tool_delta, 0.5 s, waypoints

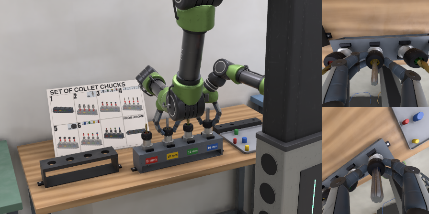R 167 722 1768, 0 100 0, 99 0 -13, 32, tips 0 -25 144, 12 23 146, -12 26 146. L 4 724 1696, 0 100 0, 97 0 26, 32, tips 0 25 145, 12 -24 147, -12 -24 146. Base. Camera 1690, -1 35 94, 100 3 0

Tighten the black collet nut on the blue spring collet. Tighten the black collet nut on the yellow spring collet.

R499499500500500490485t500519493i500486495m500483495 L500500500500499496485t500480493i500517494m500517495 B500500500
